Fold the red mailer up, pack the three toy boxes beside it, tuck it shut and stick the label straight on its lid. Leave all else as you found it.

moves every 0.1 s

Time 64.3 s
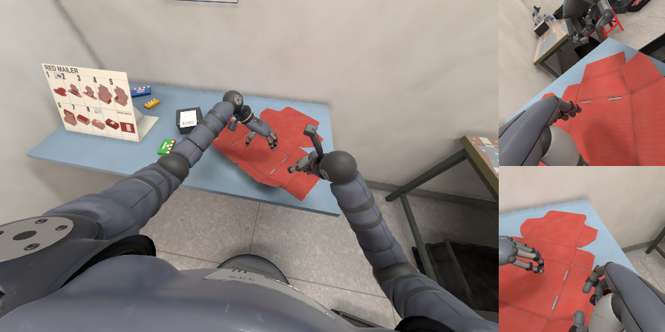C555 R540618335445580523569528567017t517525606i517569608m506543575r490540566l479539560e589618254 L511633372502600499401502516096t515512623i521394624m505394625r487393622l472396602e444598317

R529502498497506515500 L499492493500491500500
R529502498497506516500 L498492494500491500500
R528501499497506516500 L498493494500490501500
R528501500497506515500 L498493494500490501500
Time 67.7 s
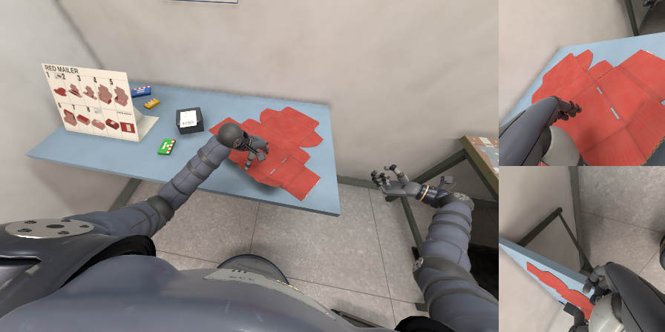C555 R626633343431469566477595522017t517525606i517569608m506543575r490540566l479539560e606608252 L507631352500600499432499427096t515512623i521394624m505394625r487393622l472396602e432618293

Lt523485503i501491496m499494500r500499500
Lt552455494i503480490m500480496r499490497l499497498
Lt559426476i505465476m500467488r498479491l496495496
Lt532411456i505468474m501467484r496475486l491488490
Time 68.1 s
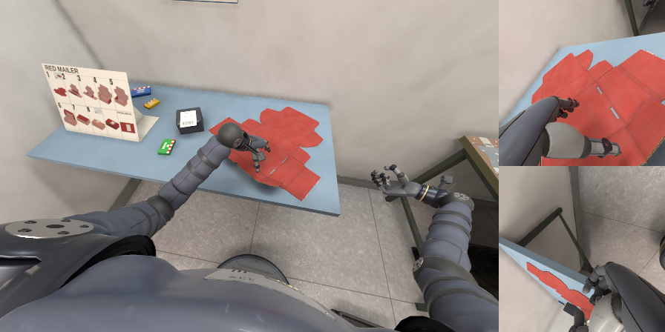C555 R626633343431469566477595522017t517525606i517569608m506543575r490540566l479539560e606608252 L507631352500600499432499427084t565474619i524376615m504375621r487383619l471394602e432618293

Lt492423456i503481483m500473482r496474481l489482483
hold
Lt484481489i500497496m500493493r499490491l496491490
Lt492494497i500499498m500497497r499496495l498497496
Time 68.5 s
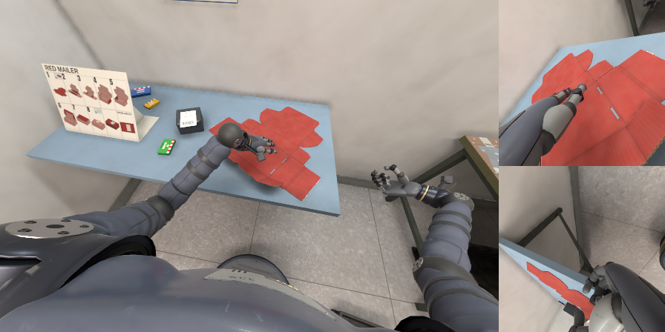C555 R626633343431469566477595522017t517525606i517569608m506543575r490540566l479539560e606608252 L507631352500600499432499427031t560399576i527357598m504348604r483357600l461379588e432618293

L500501499t496498500l499498497
L500504499501500500500t496498499i500500499
L500509498t498499499i500499499
L500514497502500500500i500499499
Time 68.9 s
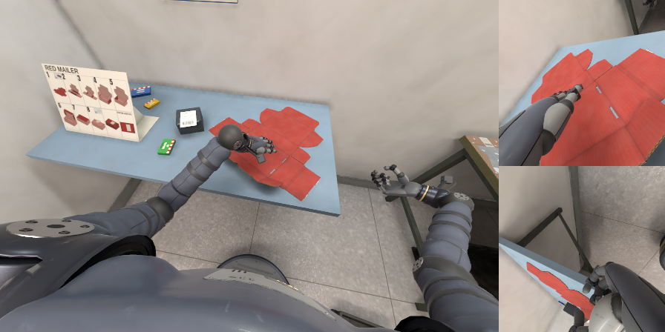C555 R626633343431469566477595522017t517525606i517569608m506543575r490540566l479539560e606608252 L507633352500600500432500427028t555396575i526360601m504346602r482356597l461379588e432618292

L501517497503500500500
L501520497503500500500i500498498
L501520496503500500500i501498497
L500521496503500500500i500499498
